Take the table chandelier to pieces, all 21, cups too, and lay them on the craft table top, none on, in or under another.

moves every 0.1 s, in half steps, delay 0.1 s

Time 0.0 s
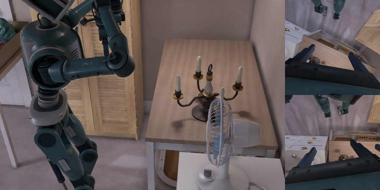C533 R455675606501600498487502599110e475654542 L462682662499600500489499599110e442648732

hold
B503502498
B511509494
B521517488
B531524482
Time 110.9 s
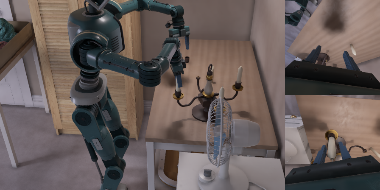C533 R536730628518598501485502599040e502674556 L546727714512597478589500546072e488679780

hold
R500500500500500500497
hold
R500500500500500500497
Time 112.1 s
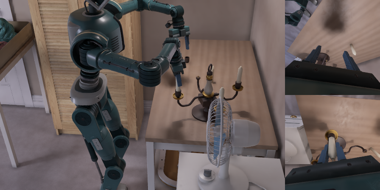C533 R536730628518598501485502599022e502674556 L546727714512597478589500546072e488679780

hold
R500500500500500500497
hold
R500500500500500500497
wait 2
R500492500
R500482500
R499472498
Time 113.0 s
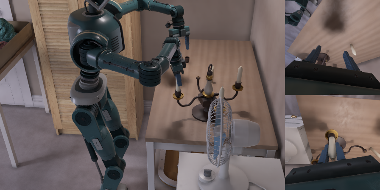C533 R536729628518598500485502599021e502673556 L546727714512597478589500546072e488679780

R499468498
R499468498
R500470500
R500476500
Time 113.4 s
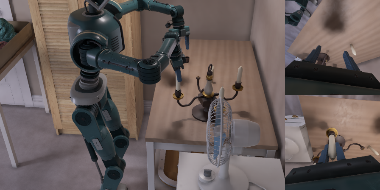C533 R536722628518598501485502599021e501670556 L546727714512597478589500546072e488679780

R498484501
R500492500
R500496500
hold
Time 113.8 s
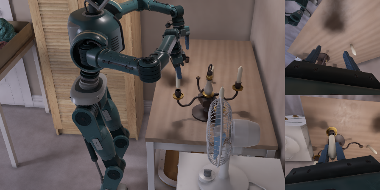C533 R536720628518598500485502599021e501669556 L546727714512597478589500546072e488679780

hold
R496500486
R492500471
R487502452e468496459
R481502437
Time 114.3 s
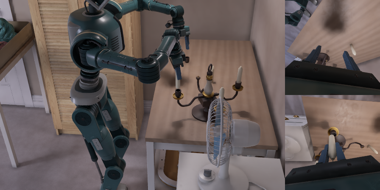C533 R535720625518598500485502599021e499669554 L546727714512597478589500546072e488679780

R476506428
R476516426
R479534437
R483558453
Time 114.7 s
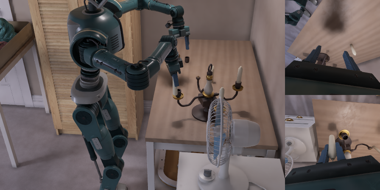C533 R531721611518598501485502599021e488669542 L546727714512597478589500546072e488677780

R487576466
R491584474
R493588475
R494588477
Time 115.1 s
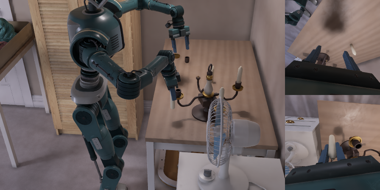C533 R528738602517598501485502599021e480677536 L546727714512597478589500546072e488677780

R493584481
R494576487
R496562493
R495550497
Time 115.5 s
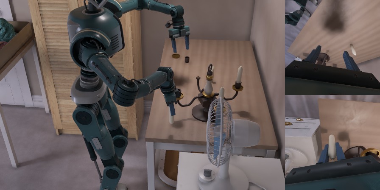C533 R526756598517598500485502599021e478684536 L546727714512597478589500546072e488677780

R498534499
R499522498
hold
R500504500
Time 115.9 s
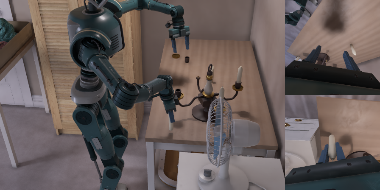C533 R526762598517598500485502599021e478686537 L546727714512597478589500546072e488677780

hold
hold
R500504500
R500510500
R498514499
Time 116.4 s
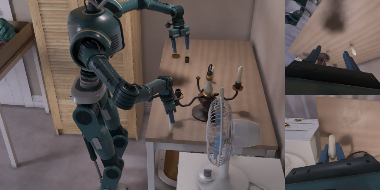C533 R526763598518598501485502599021e478686537 L546727714512597478589500546072e488677780

R499514498
R500512500
R501508502
R500504500
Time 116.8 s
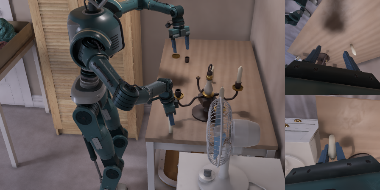C533 R526766598517598500485502599021e478687537 L546727714512597478589500546072e488677780

hold
hold
R500502500
R500504500
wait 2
R500504500500500500533
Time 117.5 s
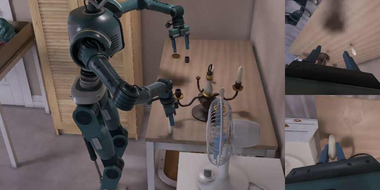C533 R526766598518598501485502599021e478687537 L546727714512597478589500546072e488677780

hold
hold
hold
hold
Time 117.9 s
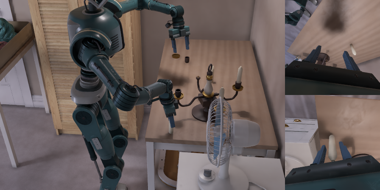C533 R526767598518598500485502599051e478688537 L546727714512597478589500546072e488677780

hold
hold
hold
hold
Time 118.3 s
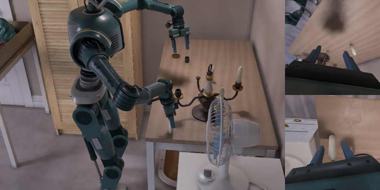C533 R526767598518598501485502599054e478688537 L546727714512597478589500546072e488677780

R500488500
R499476498
R500460500
R500446500
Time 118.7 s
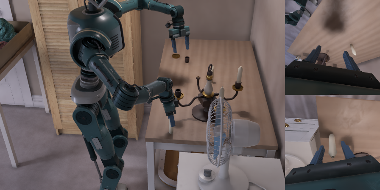C533 R526762598518598501485502599054e477686536 L546727714512597478589500546072e488677780

R500430500
R502418499
R510416499500502500500
R522418498499504498500
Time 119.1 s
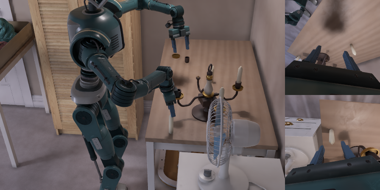C533 R526748598518598501485502599054e476681535 L546727714512597478589500546072e488677780

R545428498501508498500
R565434497501512498500
R576440498499514496500
R579442499498512494500e540476526
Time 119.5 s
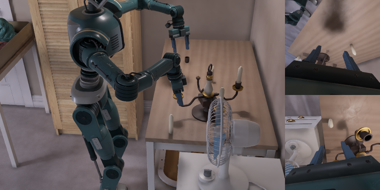C533 R537733597520598500492502600054e480676536 L546727714512597478589500546072e488677780

R576442498500512494500e538472527
R576444496501514496500
R576446498499514496500
R577444502498514494500
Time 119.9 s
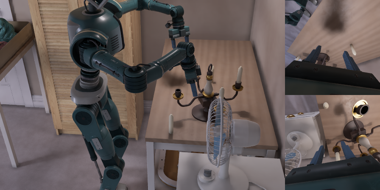C533 R555719597523597497503502600054e490670544 L546727714512597478589500546072e488678780

R575450502500512494500
R571460501501510496500
R562482500499508498500
R553500498499504498500
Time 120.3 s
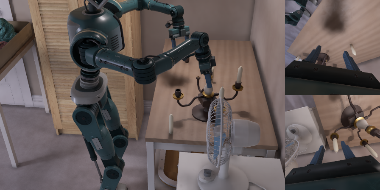C533 R570711597525597495511502599054e498667552 L546727714512597478589499546072e488678780

R545510498
R539512498
R527510501
R519506501
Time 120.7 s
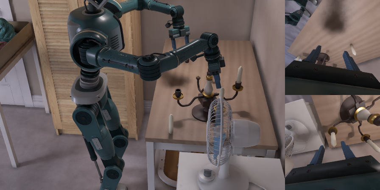C533 R578713597525597495511502599054e502667557 L546727714512597478589500546072e488678780

hold
R502502499
hold
hold
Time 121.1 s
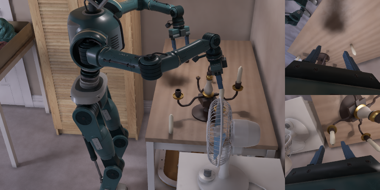C533 R580713597526597495511502599054e503667558 L546727714512597478589500546072e488678780

R502512499
R504528499
R507544502
R509550504
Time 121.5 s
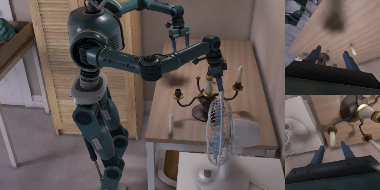C533 R581718597526596495511502599054e503670559 L546727714512597478589500546072e488678780

R511552503
R513548501
R508540500
R504526501
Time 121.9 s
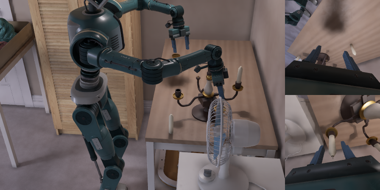C533 R583729597526597495511502599054e504674561 L546727714512597478589500546072e488678780

R502512501
hold
hold
hold
R500500500500500500497
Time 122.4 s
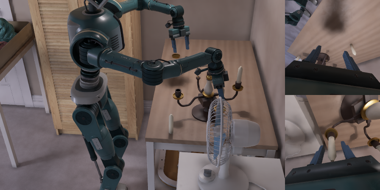C533 R583730597526597495511502599054e504675561 L546727714512597478589500546072e488678780

hold
R500500500500500500497
hold
R500500500500500500497
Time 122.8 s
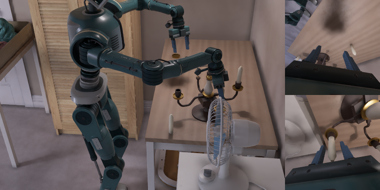C533 R583730597526597495511502599048e504675561 L546727714512597478589500546072e488678780

hold
R500500500500500500497
hold
R500500500500500500497
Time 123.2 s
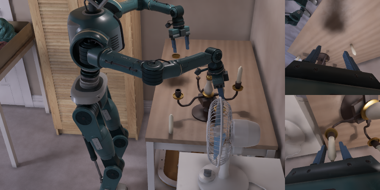C533 R583730597526597495511502599042e504675561 L546727714512597478589500546072e488678780

hold
R500500500500500500497
hold
R500500500500500500497
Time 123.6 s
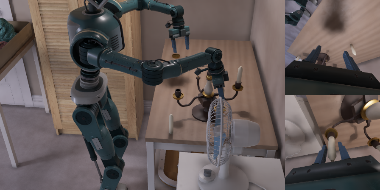C533 R583730597526597495511502599036e504675561 L546727714512597478589500546072e488678780

hold
R500500500500500500497
hold
R500500500500500500497
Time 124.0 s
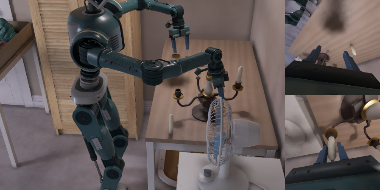C533 R583730597526597495511502599030e504675561 L546727714512597478589500546072e488678780

hold
R500500500500500500497
hold
R500500500500500500497
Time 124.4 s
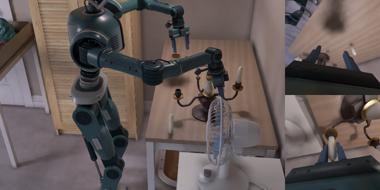C533 R583730597526597495511502599024e504675561 L546727714512597478589500546072e488678780

hold
R500500500500500500497
hold
R500500500500500500497
hold
R500500500500500500497
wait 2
R500492500
R500482500
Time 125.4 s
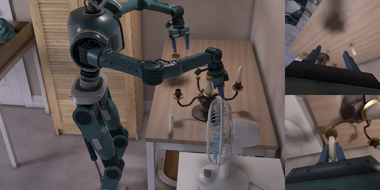C533 R583730597526597495511502599021e504675561 L546727714512597478589500546072e488678780

R500474500
R501470502
R501468502
R501468502
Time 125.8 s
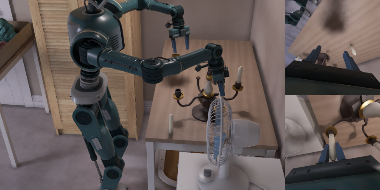C533 R583724597526596495511502599021e505672561 L546727714512597478589500546072e488678780

R498474501
R498482499
hold
hold
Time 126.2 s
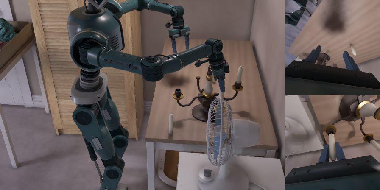C533 R583720597526597495511502599021e504670561 L546727714512597478589500546072e488678780

hold
R490500501
R477502500
R463502500
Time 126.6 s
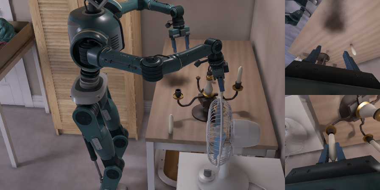C533 R581720597526596495511502599021e503670559 L546727714512597478589500546072e488678780

R451502501
R435502503
R421504505
R410504506
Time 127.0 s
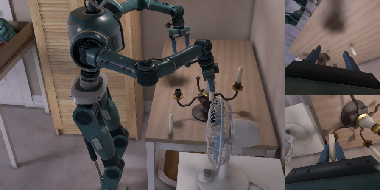C533 R570720598526596495511502599021e499671553 L546727714512597478589500546072e488678780

R406504505
R404506506
R402510506
R402510506
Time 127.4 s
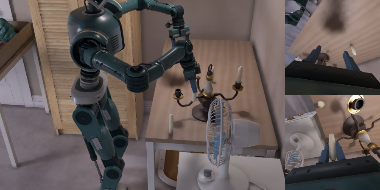C533 R550721599526596495511502599021e490671543 L546727714512597478589500546072e488678780

R400510505e456496467
R398510505
R400510507
R407514507
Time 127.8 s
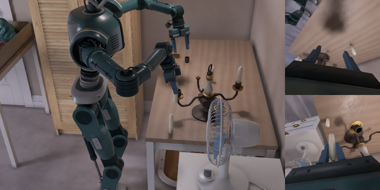C533 R526724600526596495511502599021e478672535 L546727714512597478589500546072e488677780

R416520504
R438540502
R463560502
R484580502
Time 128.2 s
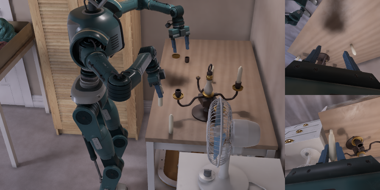C533 R512732601526596495511502599021e473675532 L546727714512597478589500546072e488677780

R498586501
R500586500
R499576498
R500566500e504522507
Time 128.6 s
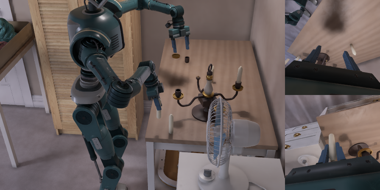C533 R512750601526597495511502599021e473683533 L546727714512597478589500546072e488677780

R501556502e508518506
R501544502e505516505
R500536500
R499526498
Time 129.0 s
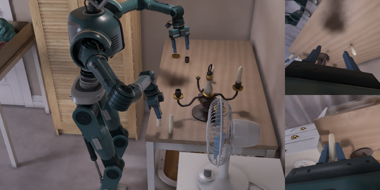C533 R512759601526597495511502599021e474686534 L546727714512597478589500546072e488678780

R500518500
R501508502
hold
R500500500
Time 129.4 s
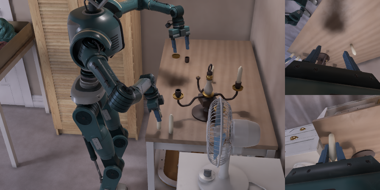C533 R512763601526597495511502599021e474688535 L546727714512597478589500546072e488677780

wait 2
R500504500
R500510500
R500514500
R499514498
R499512498
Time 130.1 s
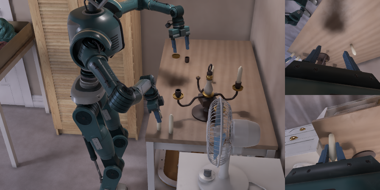C533 R512764601526596495511502599021e474688535 L546727714512597478589500546072e488677780

R500510500
hold
hold
hold
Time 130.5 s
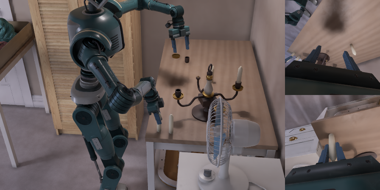C533 R512766601526597495511502599021e474689535 L546727714512597478589500546072e488677780

R500500500500500500529
hold
hold
hold
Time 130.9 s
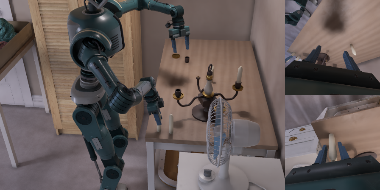C533 R512766601526597495511502599044e474689535 L546727714512597478589500546072e488677780

hold
hold
hold
hold
R500494500
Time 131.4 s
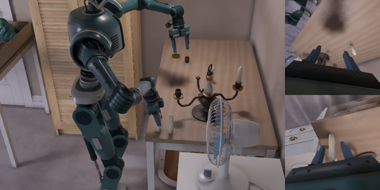C533 R512766601526597495511502599050e474689535 L546727714512597478589500546072e488677780

R500486500
R500480500
R500476500
R500474500
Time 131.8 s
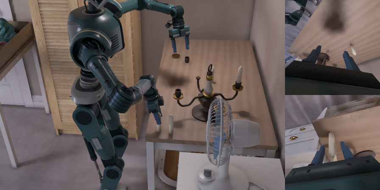C533 R512763601526597495511502599050e474688535 L546727714512597478589500546072e488677780

R500470500
R500466500
R500464500
R500460500
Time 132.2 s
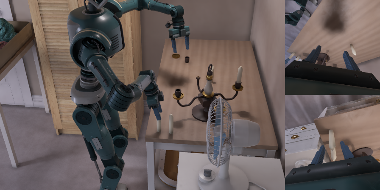C533 R512755601526596495511502599050e473685534 L546727714512597478589500546072e488677780

R500458500
R500454500
R502456499500504500500
R502464499500508500500
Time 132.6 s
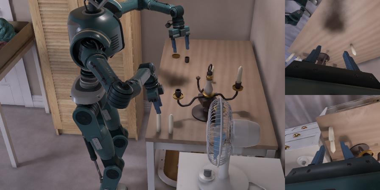C533 R512746601526596495512502599050e473681533 L546727714512597478589500546072e488677780

R504474499500512500500
R508482500502518501500
R510490499502522501500
R510494499502524501500
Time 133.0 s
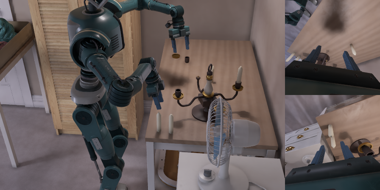C533 R513742601525597493522501597050e474680533 L546727714512597478589500546072e488677780

R512494499502526501500
R512494499502528501500
R512494499502530501500e515494508
R512494497502530501500
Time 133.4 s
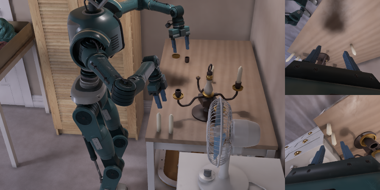C533 R516740601522597490544500590050e477680535 L546727714512597478589500546072e488677780

R512492497502532501500
R512494499503534503500
R515492500505534503500
R514492498504534501500
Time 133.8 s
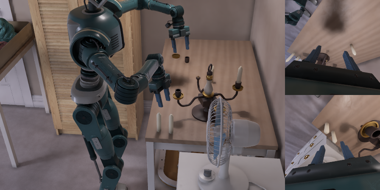C533 R518739600518598488562499579050e479680536 L546727714512597478589500546072e488677780

R514490496502536501500
R512490497502536501500
R514492498502536501500
R515492500503536503500
